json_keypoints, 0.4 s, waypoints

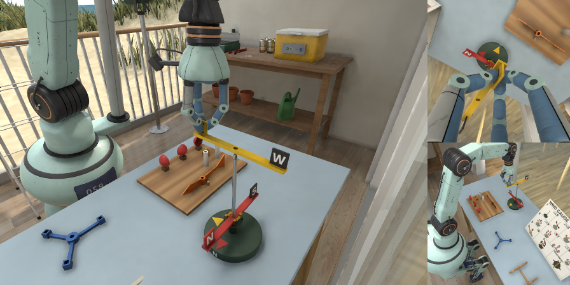R 468 81 1030, 0 -8 -100, 0 100 -8, 0, tips 0 -9 145, 5 5 145, -5 5 144. Base. Camera 758 -238 1240, -55 66 -51, 78 63 -2
{"arm": {"points": [468.3, 91.1, 1149.5, 468.4, 71.2, 1030.8, 468.3, 91.1, 1029.1], "thumb": [0.0, -9.0, 145.3], "index": [4.9, 4.6, 144.6], "middle": [-4.8, 4.7, 144.2]}, "base": [0.0, 0.0, 0.000]}

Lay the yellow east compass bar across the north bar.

{"arm": {"points": [467.6, 94.5, 1136.0, 468.1, 55.2, 1019.2, 467.9, 110.9, 1013.9], "thumb": [0.0, 18.7, 125.6], "index": [-24.8, -15.3, 114.0], "middle": [26.0, -15.0, 113.4]}, "base": [0.0, 0.2, 0.000]}
